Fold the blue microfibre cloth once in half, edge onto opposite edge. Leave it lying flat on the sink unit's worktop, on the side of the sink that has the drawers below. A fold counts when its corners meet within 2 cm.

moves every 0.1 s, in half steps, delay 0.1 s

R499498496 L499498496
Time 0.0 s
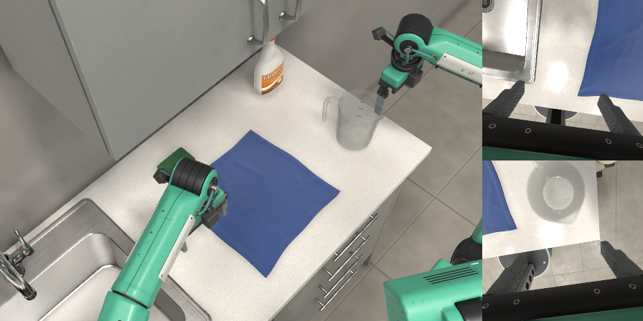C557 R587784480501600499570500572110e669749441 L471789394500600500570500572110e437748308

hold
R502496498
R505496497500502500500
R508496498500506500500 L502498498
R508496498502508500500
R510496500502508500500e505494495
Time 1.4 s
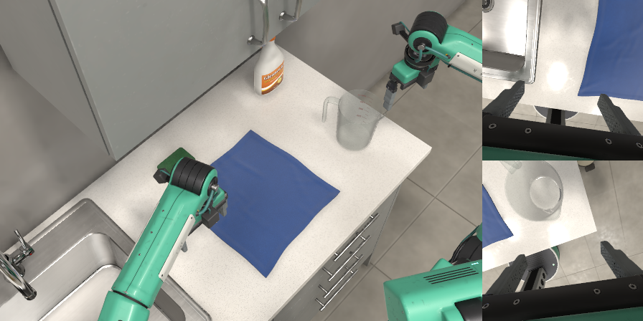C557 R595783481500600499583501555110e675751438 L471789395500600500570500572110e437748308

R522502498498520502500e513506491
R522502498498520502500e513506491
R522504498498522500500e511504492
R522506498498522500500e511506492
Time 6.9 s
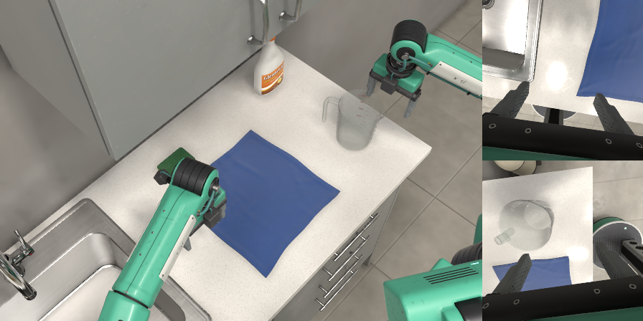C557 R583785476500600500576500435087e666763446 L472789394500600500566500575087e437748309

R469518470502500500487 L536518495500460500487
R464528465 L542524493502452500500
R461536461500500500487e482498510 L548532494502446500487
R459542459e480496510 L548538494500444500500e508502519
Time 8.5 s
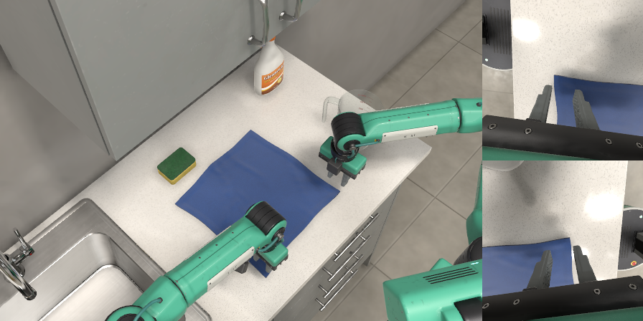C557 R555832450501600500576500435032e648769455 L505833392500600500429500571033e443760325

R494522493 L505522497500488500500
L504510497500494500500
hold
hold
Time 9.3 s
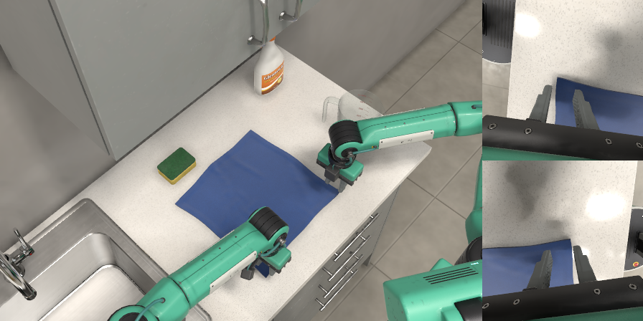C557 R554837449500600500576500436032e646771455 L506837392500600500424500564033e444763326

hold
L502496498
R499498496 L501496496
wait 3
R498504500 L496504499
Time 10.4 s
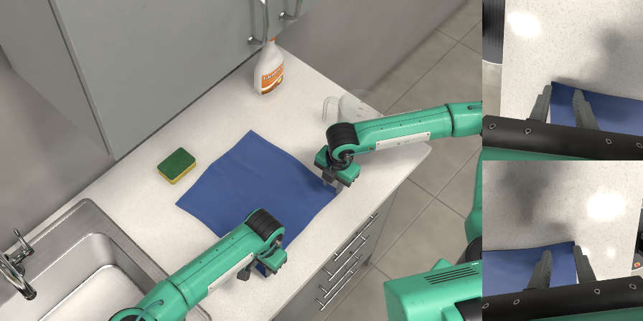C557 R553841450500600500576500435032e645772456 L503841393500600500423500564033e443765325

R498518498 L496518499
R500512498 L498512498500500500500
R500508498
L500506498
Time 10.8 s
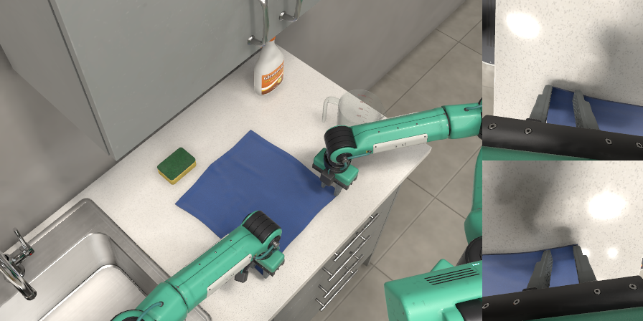C557 R552844450500600500576500436032e644773456 L502843393500600500424500564032e443767325

R500504498
hold
L499504496
R498504500500500500492 L498504498500500500492
R496502501 L496504501
R496502501500500500490 L496504501500500500490
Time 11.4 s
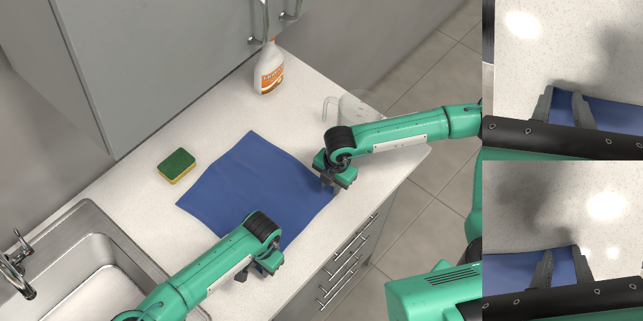C557 R552844451500600500576500436024e643773456 L502843393500600500423500564024e443767325

R496502503 L496504499
R496504503500500500493 L496504499498500500492
R496504503 L494504501
R496502503500500500496 L496504501500500500497
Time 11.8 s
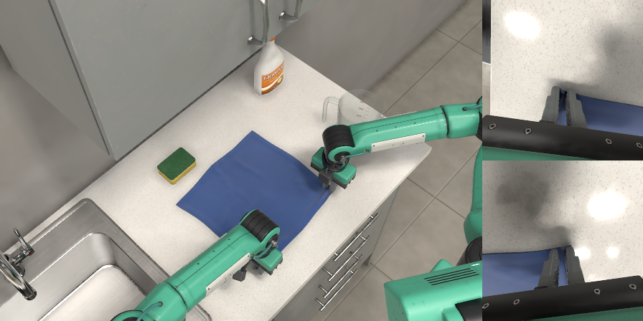C557 R551844451500600500576500436012e643773456 L501843394500600500423500564011e443767325

R495502503 L494504501
R494504501 L494504501
R496504501 L494504501
hold
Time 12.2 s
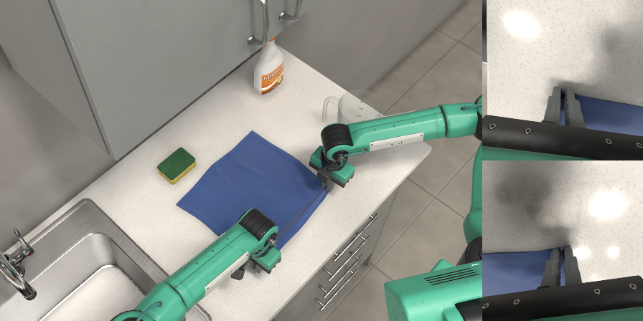C557 R550844452500600500576500436007e642773457 L500843395500600500424500564007e443767325

R498504500
hold
hold
hold
R496492503 L496494501
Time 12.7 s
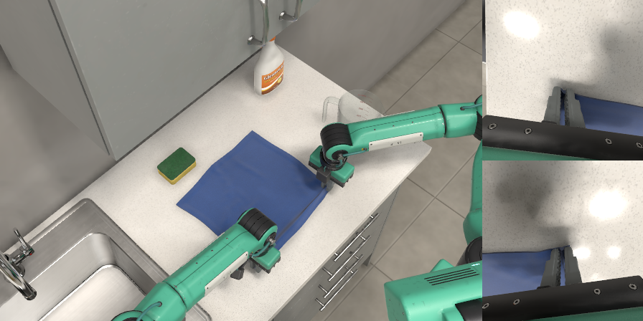C557 R550844452500600500576500436007e642773457 L500843395500600500424500564007e443767325

R493480506 L491482506
R486464511500500500495 L484464511500500500495
R480448514 L479450515
R473440520 L470444523500502500500
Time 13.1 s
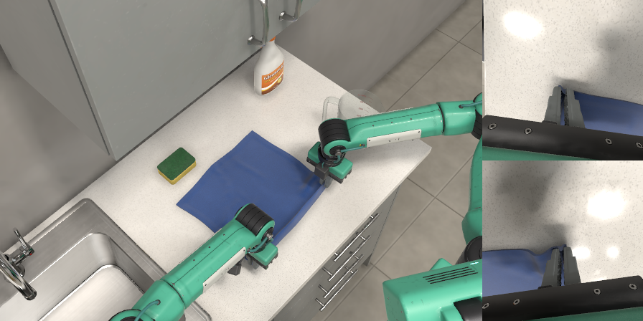C557 R548841454500600500576500436004e640772457 L498839397500600500423500564004e442765324

R465440528 L463442530
R458446535500502500500 L457448537
R455454540 L453456540500502500500
R451462541502502500500e447484509 L448462543
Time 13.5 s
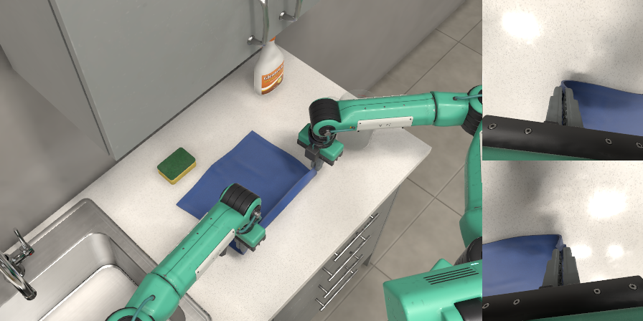C557 R541828461500600499576500435004e634769459 L490827404500600500424500565004e443760324

R451470541502502500500e442484508 L448470543
R458480535e452492506 L456482536
R469488527e462498504 L465490528500502502500
R484494513e474496501 L480494514
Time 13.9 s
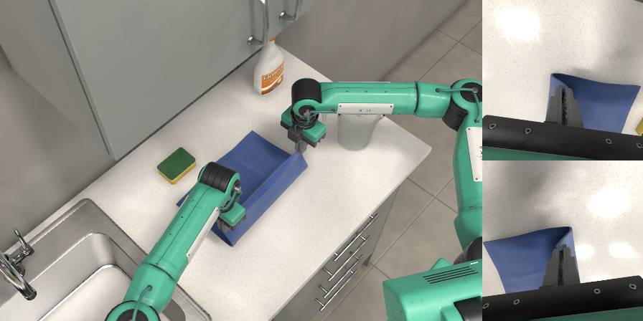C557 R530822470500600499575499434004e623766460 L479821413501600499425501566004e445758327

Re488500500 Le503506504
R499494496
R501496496500502500500
hold
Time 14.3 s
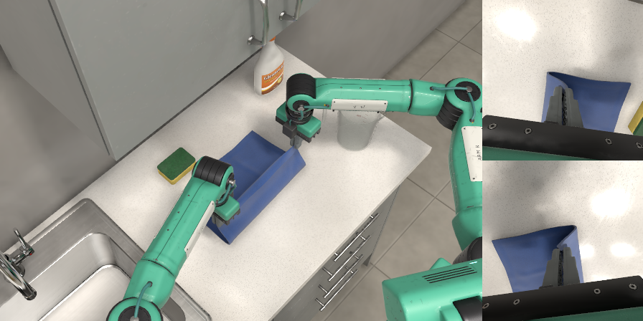C557 R528821472500600500575500434004e621765460 L477820415500600500425500566004e445758328

hold
R500498498
hold
hold
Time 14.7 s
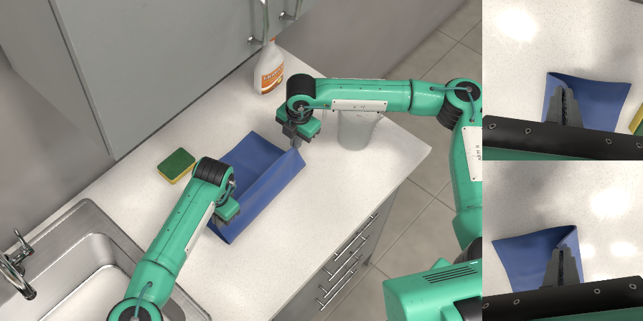C557 R528822472500600500575500434004e621765460 L477820415500600499425500566004e445758328

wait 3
R482498512 L484500511
R463502530 L466504525500502500500
R449516541502502500500 L454518536
R442532547 L450532543502502500500
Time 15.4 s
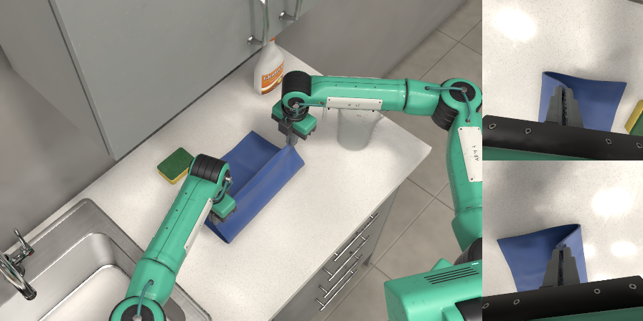C557 R524822475500600499575499433004e616766460 L473821418500600499426500567004e446759329

R444544546502502502500 L452544543502502500500
R448550543 L455550538
R455548538 L461548530502502502500
R461542530502502500500 L466542525
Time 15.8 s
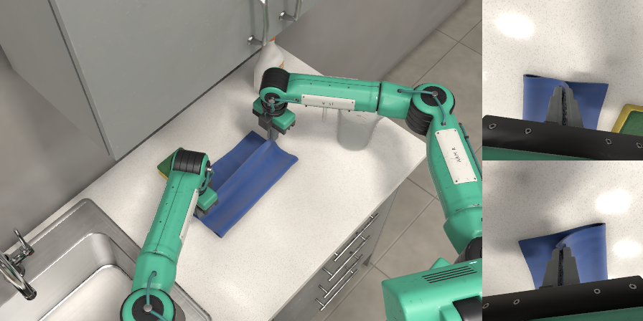C557 R512831486500600500574500432004e602770460 L462830428501600499426501567004e451766336

R472530522 L475530519
R480518514 L484518511
R491506506 L493506504
R498498498500500502500
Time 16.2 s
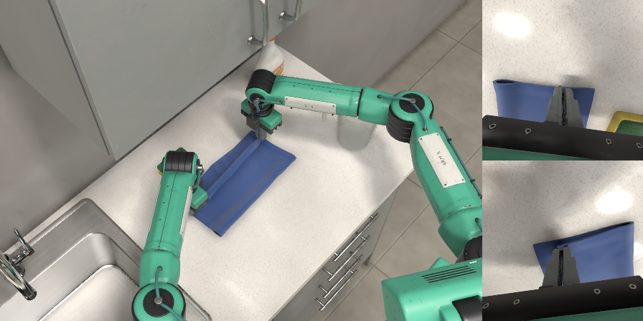C557 R505839491501600500573500432004e592774458 L457838433500600500427500568004e454771340

hold
hold
R500498498500500500540 L499498496500500500540
R500498498500500500540 L499498496500500500540
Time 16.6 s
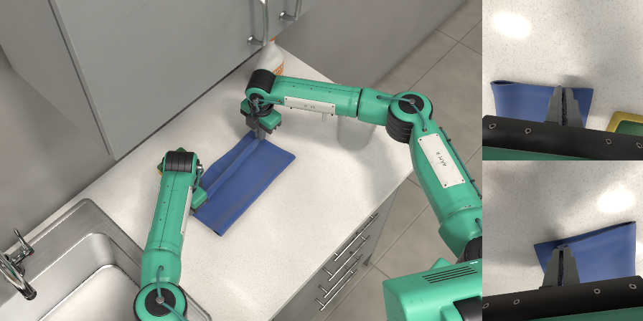C557 R505839492500600500573500432004e592774458 L456838433500600500427500568004e454771340

R501496496502500500538 L501498496500502500538
R501496496
R500498498500500500500 L500498498
R494502501 L496504503
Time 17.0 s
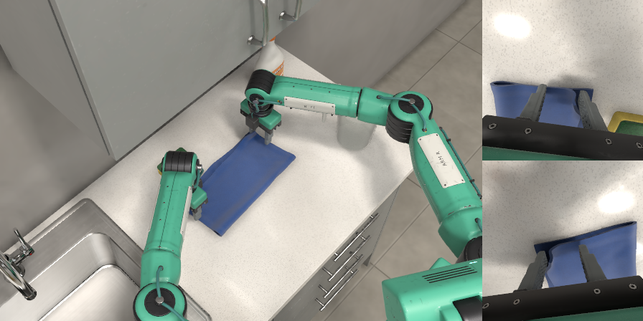C557 R505839492500600501573501432048e592774458 L456838433500600500427500569048e454771340

R489506506500500500492 L491508506500500500492
R484506513 L484506511
R481504518500500500492 L479504517500498500484
R477500519 L477502519
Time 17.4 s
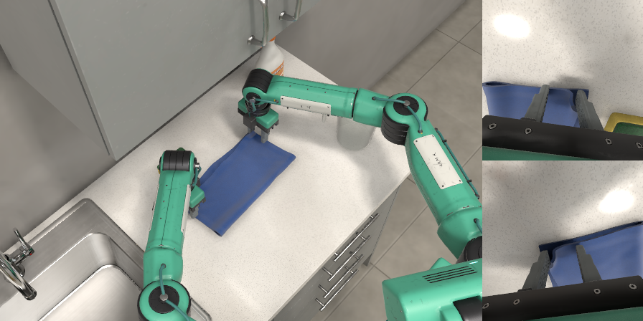C557 R503841494500600500573500432040e589775457 L454839435500600500427500568040e457772342

R477498519502500500494 L477498519502500500494
R479494517 L479496519
R482488514500500500518 L482490514500500500518
R489466506 L489466506
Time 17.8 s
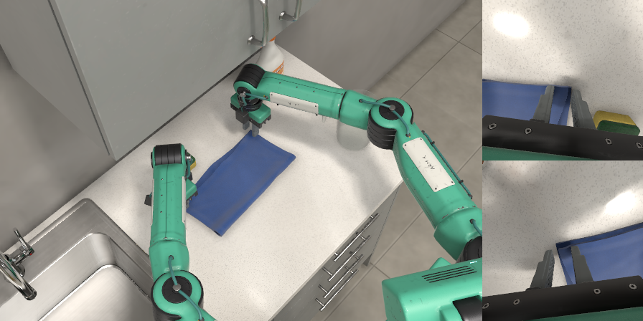C557 R497841499500600500573500432026e580775455 L449840440501600500427500568026e463774348

R496440501502500500540 L496440501500500502540
R505420493502500502536 L504422491502500502536
R511416485500500500540 L511416485502500500540
R517422482500500500530 L514422481500500500530
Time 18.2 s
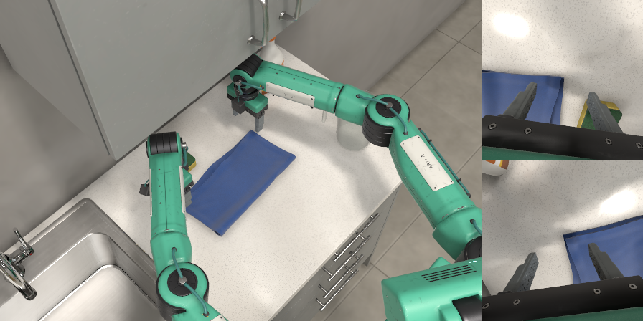C557 R496830500500600500573500432080e579770454 L448829442500600500427500568081e464768349

R518436478 L518436480
R518456480 L516454480
R513470483 L515470483
R508484490
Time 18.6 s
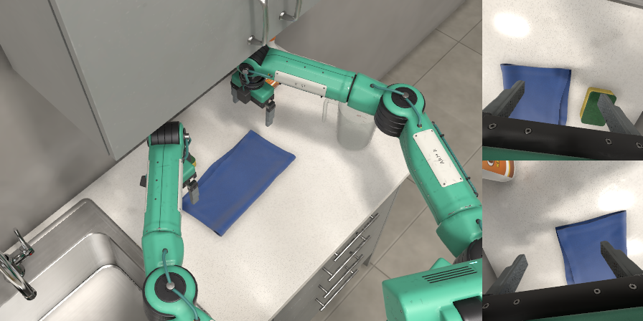C557 R500816496500600501574501432110e585764456 L451815438500600500427500568110e459760344

L503496493
hold
hold
hold
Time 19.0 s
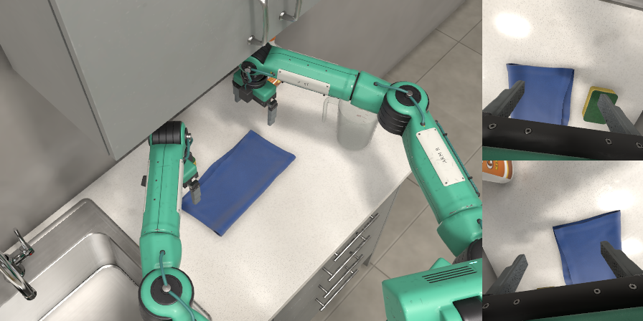C557 R501815496500600500573500432110e586763456 L452813437500600500427500568110e458759343

hold
hold
hold
hold
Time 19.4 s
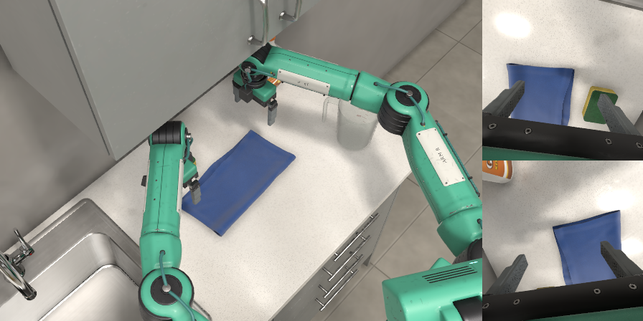C557 R501815496500600500573500432110e586763456 L452813437500600500427500568110e458759343

hold
hold
hold
hold
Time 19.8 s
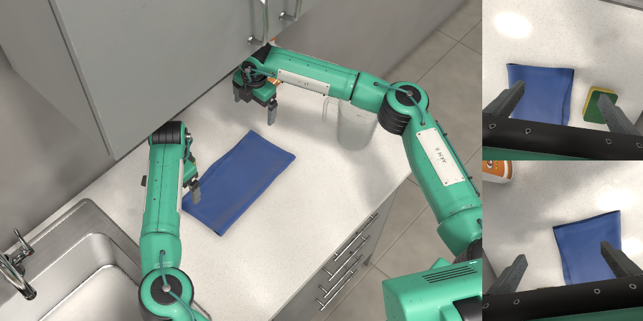C557 R501815496500600500573500432110e586763456 L452813437500600500427500568110e458759343

done
